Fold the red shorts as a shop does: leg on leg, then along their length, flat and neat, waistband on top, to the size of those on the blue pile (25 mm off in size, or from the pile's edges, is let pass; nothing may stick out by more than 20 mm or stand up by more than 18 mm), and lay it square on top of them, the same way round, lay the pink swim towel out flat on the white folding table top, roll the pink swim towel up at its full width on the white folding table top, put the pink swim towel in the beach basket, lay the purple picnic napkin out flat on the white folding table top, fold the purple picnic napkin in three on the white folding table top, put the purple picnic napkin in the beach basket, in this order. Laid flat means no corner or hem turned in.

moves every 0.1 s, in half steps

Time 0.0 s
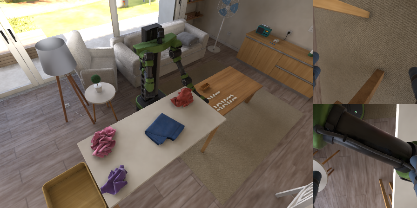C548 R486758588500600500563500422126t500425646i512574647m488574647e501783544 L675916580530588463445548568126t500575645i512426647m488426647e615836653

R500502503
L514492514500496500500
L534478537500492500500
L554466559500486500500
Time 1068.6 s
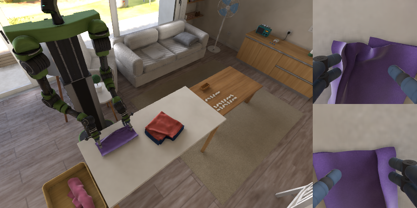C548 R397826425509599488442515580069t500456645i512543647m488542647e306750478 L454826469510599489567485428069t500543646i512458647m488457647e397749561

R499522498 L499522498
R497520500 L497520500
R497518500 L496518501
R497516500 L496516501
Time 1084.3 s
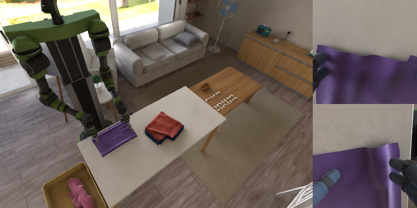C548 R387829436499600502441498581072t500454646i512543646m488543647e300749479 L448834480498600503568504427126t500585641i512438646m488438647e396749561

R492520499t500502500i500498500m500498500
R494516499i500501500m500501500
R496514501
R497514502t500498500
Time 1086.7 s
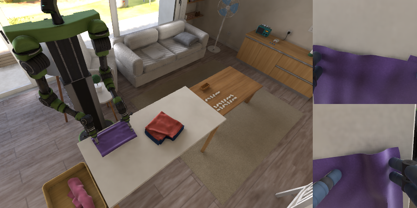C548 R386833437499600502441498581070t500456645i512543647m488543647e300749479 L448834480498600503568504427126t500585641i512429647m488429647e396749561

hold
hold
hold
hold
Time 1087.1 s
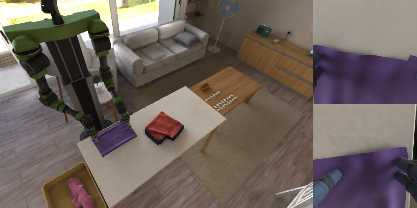C548 R386833437500600501441499581078t500456645i512552647m488552647e300749479 L448834480498600503568504427126t500585641i512429647m488429647e396749561

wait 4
R499488498 L500486497
R499474498 L500472497
R499472498 L500470497
hold
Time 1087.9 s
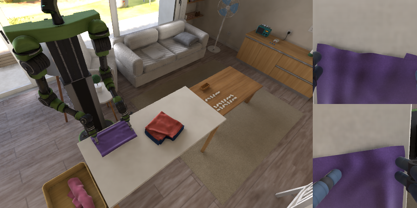C548 R386831437499600502441498581079t500456646i512552647m488552647e299749480 L448831480497600504568505427126t500584641i512429647m488429647e395749561

hold
hold
hold
R504496489t500504500i500496500m500496500 L502494493500502500500t500489504i500503500m500503500
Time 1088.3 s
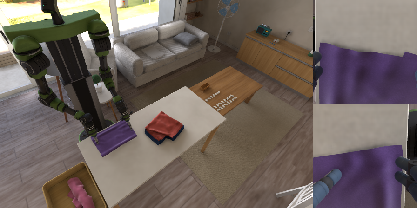C548 R386829437499600502441498581079t500456646i512552647m488552647e299748480 L448830480497600504568505427126t500584642i512429647m488429647e395749561

R509490483t500512500i500488500m500488500 L505490491t500480504i500511500m500511500
R513486477500498500500m500488500 L508484491499504498500
R513486474t500512500i500488500m500488500 L510484490499504498500t500487500i500510499m500510499
R513486474t500505500i500488500m500488500 L510484490499504498500t500489499i500510499m500509499
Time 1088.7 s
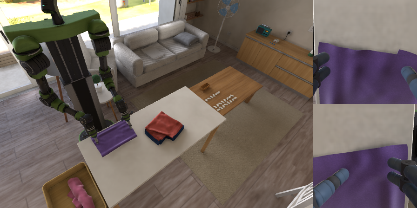C548 R388827434499600502441498581053t500469646i512540647m488539647e301749480 L449827479497600503567504426104t500563646i512442647m488442647e395749561

R513486474t500505500i500488500m500488500 L510484490499504498500t500489500i500510500m500510500
R513486474501500502500i500488500m500489500 L510484490499504498500t500488500i500512500m500511500
R514486476501498502500t500506499i500498500m500498500 L510482490499504498500t500487500i500512500m500512500
R514486476t500501500i500497500m500497500 L510482490499504498500t500488500i500512500m500511500
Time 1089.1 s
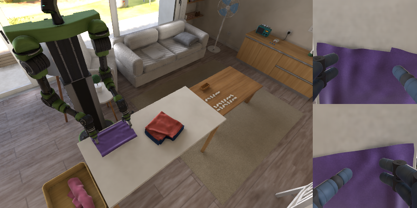C548 R390824431498600502440497580039t500474645i512530647m488529647e304750479 L451824478498600503565503424076t500548645i512455647m488455647e395749560

R513486477i500497500m500498500 L510484490t500488500i500512500m500512500
R509490483m500497500 L507490492t500488500i500512500m500512500
Ri500498500 L503494495500502500500t500488500i500512500m500512500
Lt500488500i500506500m500511500
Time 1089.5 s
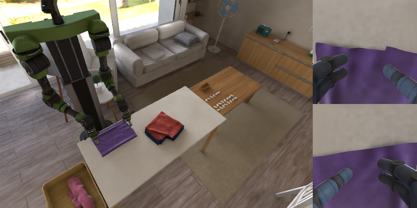C548 R391823428498600502440497580037t500473646i512527647m488527647e306750479 L452823477499600502564503424049t500534645i512469647m488468647e396749559

Lt500495500i500505500m500505500
Lt500495500i500504500m500504500
Lt500496499i500505499m500503499
R499510498 L498510497500498500500t500497499i500502499
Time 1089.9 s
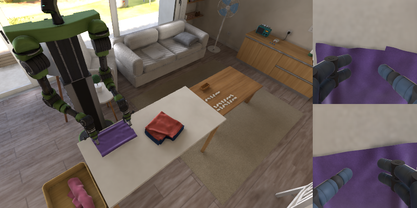C548 R391823428498600502440497580037t500473646i512527647m488527647e306750479 L452823477499600502564503423037t500528645i512473646m488473646e395749559

R500524500 L495524494501496502500t500492498i500506498m500507498
R501538502 L494538489501492502500t500501500i500500501m500499500
R503546500 L493546488501490502500t500502501i500499501
R503542500 L493540488m500497501
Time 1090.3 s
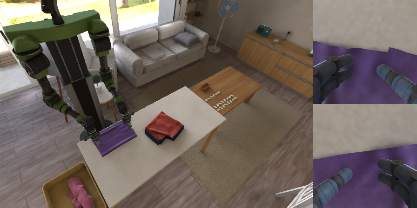C548 R392828429498600502440497580037t500473646i512527647m488527647e307750478 L452828476498600503567504426035t500527645i512474647m488474646e397749558

R502528499 L495526491
hold
hold
hold
hold
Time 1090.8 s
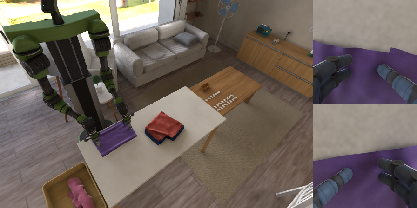C548 R392831429498600502440497580037t500473646i512527647m488527647e308751478 L451831475498600503568504427037t500528645i512474647m488474646e398750557

R499506498 L499508498
R499512498 L499516498
R499518498 L499520498
R499518498 L499522498499500498500
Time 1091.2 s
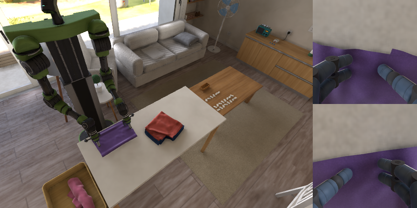C548 R392832429498600502440497580037t500473646i512527647m488527647e308751478 L451832475498600503568503427037t500528645i512474647m488474646e398750557

hold
hold
L498510501
hold
Rt500498500 Lt500502501
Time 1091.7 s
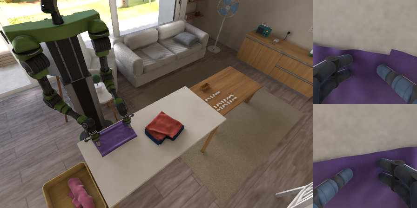C548 R392833428499600501440498580036t500473645i512527647m488527647e308751478 L451833475499600501568501427035t500526645i512474647m488474646e398750557

hold
Rt500504500i500494500m500495500 Lt500497501i500505500m500505500
R499508498
Rm500495500 Lt500496501i500505500
Rt500504501i500494500m500495500 Lt500496500i500505500m500505500
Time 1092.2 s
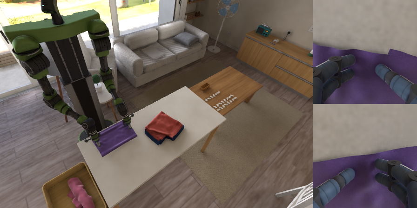C548 R392833428499600501440498580029t500476645i512522647m488522647e309751477 L452833475499600501568501427029t500524645i512478647m488478646e398750557

Rt500504501i500495500m500495500 Lt500495500i500505500m500505500
Ri500495500m500495500 Lt500501500i500505500
Rt500505500i500494500m500495500 Li500505500m500505500
Rt500505500i500494500m500495500 Li500505500m500505500
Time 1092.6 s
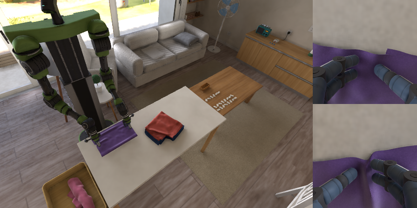C548 R392833428499600501440498580018t500481645i512516647m488516647e309751477 L452833475499600501568501427022t500523645i512484647m488483646e398750557

Rt500505500i500494500m500495500 Li500505500
Rt500505500i500494500m500495500 Li500505500m500505500
Rt500504500i500494500m500495500 Li500505500m500505500
Rt500504500i500494500m500495500 Li500505500m500505500
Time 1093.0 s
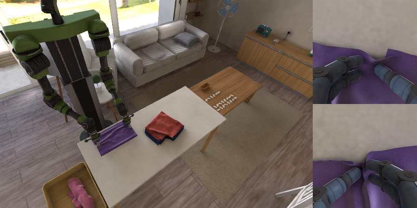C548 R392833428499600502440498580007t500486645i512509647m488511647e309751477 L451833475499600501568501427017t500523645i512489647m488489647e398750557

Rt500504500i500494500m500495500 Li500505500m500505500
Rt500504501i500495500m500495500 Li500505500m500505500
Rt500504501i500495500m500495500 Li500505500m500505500
Rt500499500i500499500m500494500 Li500505500m500505500
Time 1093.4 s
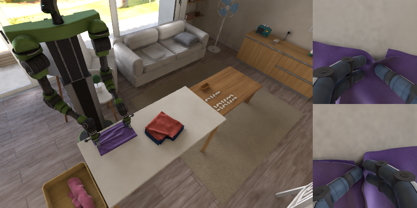C548 R392833428499600502440498580002t500488646i512506648m488508648e309751477 L451833475499600501568501427013t500524645i512494647m488494647e398750557

Ri500499499m500493499 Li500505500m500506500
Rt500503499i500497499m500497499 Lt500501501i500505500m500506500
Rt500510497i500493497m500495497 Lt500497500i500503499m500503499
Rt500515494i500489495m500491495 Lt500490497i500506496m500507496
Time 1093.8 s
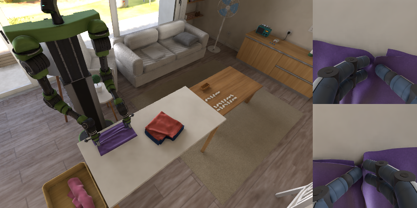C548 R392833429499600502440498580001t500487646i512506647m488506647e309751477 L451833475499600501568502427009t500524645i512498647m488498647e398750557

Rt500518492i500486494m500487494 Lt500484495i500510494m500510494
Rm500487494 Lm500509495
R497508500
Lt500493498i500507497m500504498
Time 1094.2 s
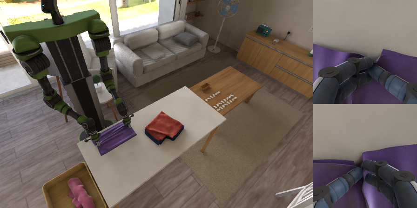C548 R392833429499600502440498580000t500489645i512505647m488506647e309751477 L451834475499600501568502427000t500514642i512503644m488505643e398750557

hold
hold
Li500507497m500504498
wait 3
Lt500493498
hold
Lm500505499
hold
L497500500i500508497m500505498
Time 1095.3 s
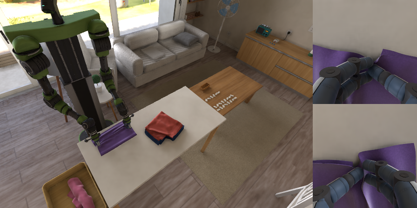C548 R392833429499600502440498580000t500490645i512505647m488506647e309751477 L451834475499600501568502427000t500513643i512503644m488506644e398750557

L496492498t500492497m500505497
L496484498m500505497
L498478497
L498480497t500492497
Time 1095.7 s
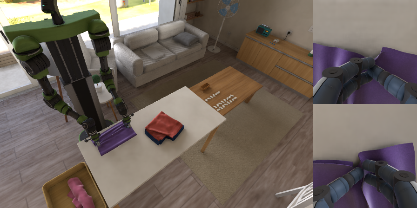C548 R392833429499600502440498580000t500490645i512505647m488506647e309751477 L451831475498600502568502427000t500513642i512505644m488506643e398750557

hold
hold
Lt500502503i500495502m500494503
L500500497
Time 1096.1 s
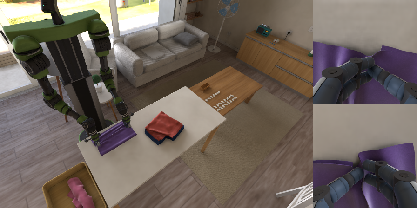C548 R392833429499600502440498580000t500490645i512505647m488506647e309751477 L451830475498600502568503427000t500513644i512504645m488504645e398750558

Lt500501502i500491502m500491502
Lt500501501i500484501m500485501
L497498500t500508501i500478501m500478501
L494496499t500516501i500476501m500476501
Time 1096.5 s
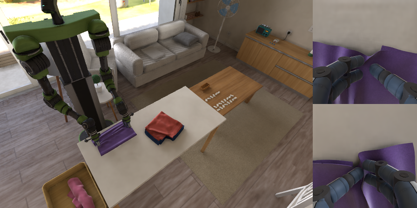C548 R392833429499600502440498580000t500490645i512505647m488506647e309751477 L451830475498600502568503427014t500518646i512487646m488487647e398750558

L491494502t500515500i500481500m500480500
L493494501i500488500m500488500
L493494501
L493496501
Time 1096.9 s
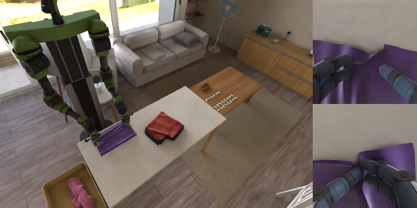C548 R392833429499600502440498580000t500490645i512505647m488506647e309751477 L450829476498600502568502427041t500530645i512472647m488472647e397749559

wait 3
L499500498
hold
Lt500499500i500501500m500501500
L500504497t500495500i500505500m500505500
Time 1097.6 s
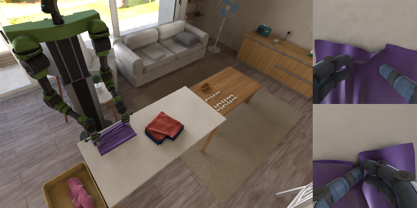C548 R392833429499600502440498580000t500490645i512505647m488506647e309751477 L449828476498600502568502427041t500530645i512471647m488472647e397749560

L500506497
L502510496499500498500t500495500i500505500m500505500
L502510496
L505512496498500497500t500493498i500506499m500506499
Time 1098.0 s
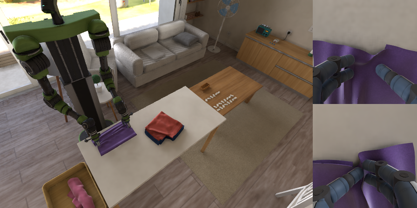C548 R392833429499600502440498580000t500490645i512505647m488506647e309751477 L449829476499600501568502427030t500524645i512477647m488477647e397749560

L505510496t500499500i500501500m500501500
L503510498
Lm500498500
hold
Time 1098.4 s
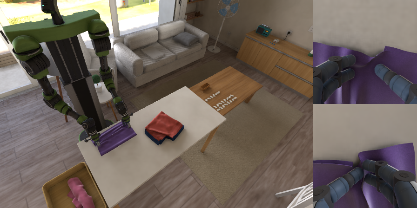C548 R392833429499600502440498580000t500490645i512505647m488506647e309751477 L450831476500600501568501427028t500523645i512478646m488478646e397749559

Li500499500m500499500
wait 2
L499506496
L500514497
L500518497
L500520497
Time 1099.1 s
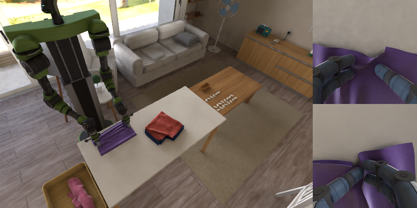C548 R392833429499600502440498580000t500490645i512505647m488506647e309751477 L450832476500600501568501427029t500524645i512477647m488477646e397749559

hold
hold
Lt500502501
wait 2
Lt500497501i500505500m500504500
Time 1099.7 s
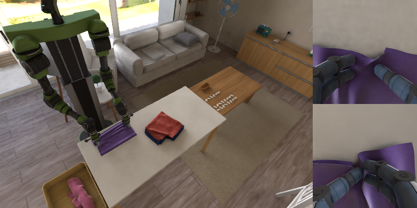C548 R392833429499600502440498580000t500490645i512505647m488506647e309751477 L450833476500600500568500427028t500523645i512477646m488477646e397749559

hold
Lt500496500m500505500
L497508500t500495500i500505500m500505500
Lt500495500i500504500m500504500
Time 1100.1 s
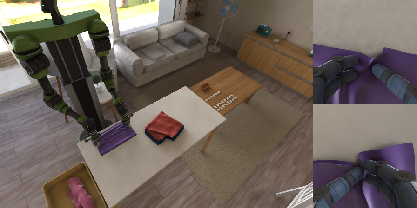C548 R392833429499600502440498580000t500490645i512505647m488506647e309751477 L450833476500600500568500427021t500520645i512481646m488481646e397749559

Li500504500m500505500
Lt500496500i500504500m500504500
Lt500496500i500504500m500505500
Lt500496500i500504500m500505500
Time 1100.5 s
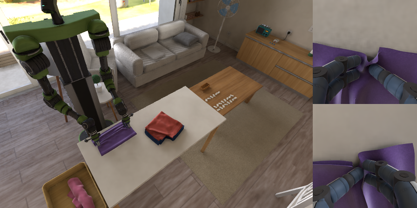C548 R392833429499600502440498580000t500490645i512505647m488506647e309751477 L450833476500600500568500427010t500514645i512486646m488486646e397749559

Lt500496500i500504500
Lt500496500i500504500m500505500
Li500504500m500505500
Lt500498500i500504500
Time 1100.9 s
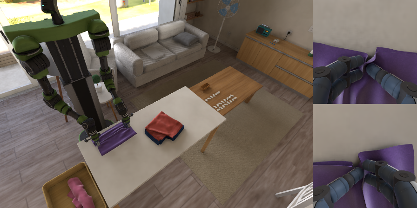C548 R392833429499600502440498580000t500490645i512505647m488506647e309751477 L450833476500600500568500427003t500511645i512490646m488490647e397749559

Lt500501500i500505500m500505500
Li500505500m500505500
Li500505500m500505500
Li500505500m500506500
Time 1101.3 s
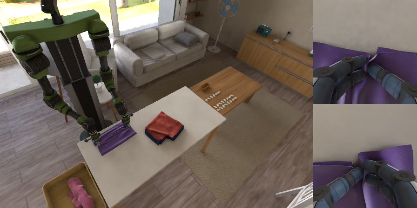C548 R392833429499600502440498580000t500490645i512505647m488506647e309751477 L450833476500600500568500427001t500513646i512494647m488495647e397749559

Li500501500m500503500
Lt500494498i500504498m500504498
Lt500487495i500509496m500508496
Lt500483492i500512494m500511494
Lt500485493
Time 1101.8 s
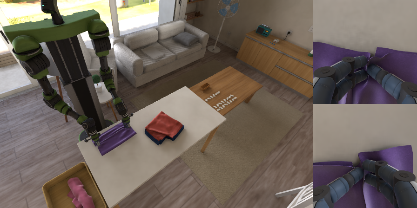C548 R392833429499600502440498580000t500490645i512505647m488506647e309751477 L450833476500600500568500427000t500511645i512495646m488498646e397749559

hold
Li500511495
R499506498 L499506498
R499502498 L499500498
R499498498 L500496497
R499492496 L500490497
R500488497 L502486496
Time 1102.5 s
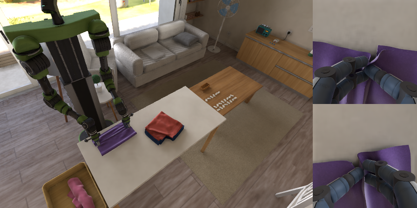C548 R392832429498600502440497580000t500490645i512505647m488505647e308751478 L450832476500600500568501427000t500508644i512496646m488501645e397749559

R502484496 L503484495500498500500
R502484496 L504482492
R502484493 L504482492t500489495
R502482493 L504482492500498500500m500506497
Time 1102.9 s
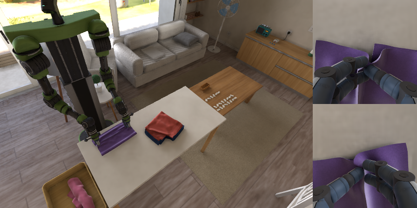C548 R392829428498600502440497580000t500490645i512505647m488505647e308751478 L451829475500600500569500427000t500507643i512496646m488501644e397749559

R502482493499502498500 L504482492
R502484496 L504484492500498500500
hold
R500496497
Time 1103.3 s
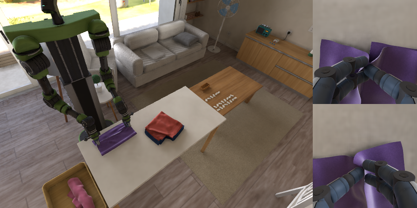C548 R393826428499600501441498580000t500490645i512505647m488505647e308750478 L451827474500600500569500428000t500507643i512496646m488501645e397749558

hold
hold
hold
hold
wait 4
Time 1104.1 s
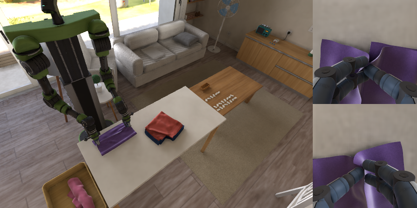C548 R393826428499600501441498580000t500490645i512505647m488505647e308750478 L451827474500600500569500428000t500507643i512496646m488501645e398749558

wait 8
R500500497
R503494495 L501494494
R507486489 L504486492502498499500
R510480487499502498500 L506480488
R512478486 L507478487500498500500
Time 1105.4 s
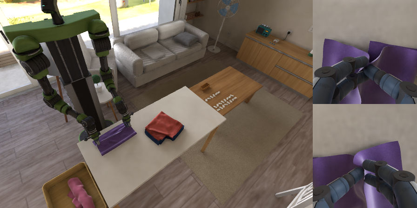C548 R394825427499600501441499581000t500490645i512505647m488505647e308751478 L452825473500600501570500428000t500507643i512496646m488501645e398750558

R512478486 L507478487500498500500
R512476486499502498500 L507480487500498500500
R512478486 L509480485
R512480486 L510480484
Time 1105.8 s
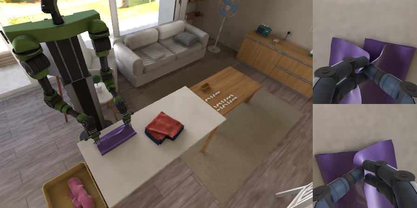C548 R396821425500600500442500581000t500490645i512505647m488505647e310751477 L453822471500600500570500429000t500507643i512496646m488501645e399750557

R510480484 L510480484
R512480483 L510480484
R510480484 L509480483
R510480484 L509480483
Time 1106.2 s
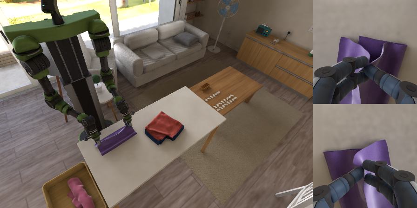C548 R398817422500600500442500581000t500490645i512505647m488505647e312751476 L455818469500600500570500429000t500507643i512496646m488501645e400750555

R510480484 L509480483
R510480484 L510480484
R514482482 L512480483
R514482479 L512482480
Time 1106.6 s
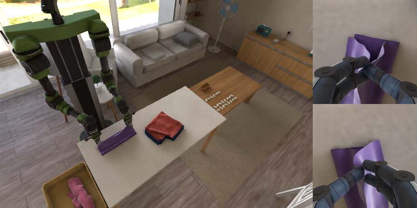C548 R400814420500600500442500581000t500490645i512505647m488505647e314751475 L457815467500600500571500429000t500507643i512496646m488501645e401751552

R515484478 L514484479
R514484479 L515484478
R514486479 L515484478
R515484478 L515484478
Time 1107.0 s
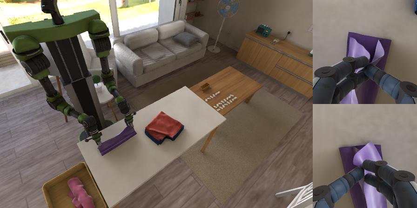C548 R402811417500600500442500581000t500490645i512505647m488505647e317752474 L459812463500600500570500429000t500507643i512496646m488501645e403751549

R515486478 L514484479
R515486478 L515484478
R515488478 L515484478
R515490478 L517488476
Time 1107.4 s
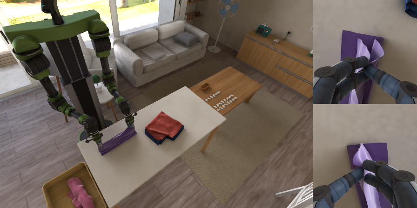C548 R405809413500600500442500581000t500490645i512505647m488505647e321752472 L462810460500600500570500429000t500507643i512496646m488501645e405752546

R517492476 L517490476
R519492475 L517492476
R519492475 L517492476
R516492475 L519490475
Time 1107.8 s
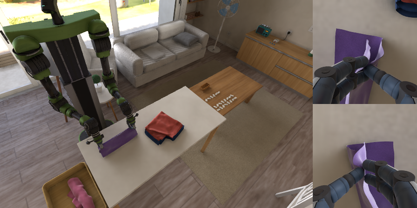C548 R408808410500600500442500581000t500490645i512505647m488505647e324752469 L465808456500600500570500429000t500507643i512496646m488501645e407752542

R516492475 L517492476
R515492478 L515492478
R512494483 L510494484
hold
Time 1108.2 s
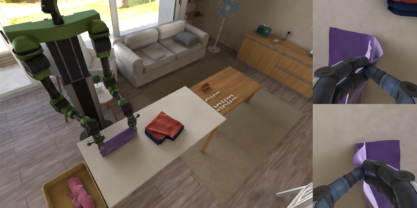C548 R411806406500600500442500581000t500490645i512505647m488505647e328752467 L468807453500600500570500429000t500507643i512496646m488501645e409752538

L502498496
hold
R499500498
hold
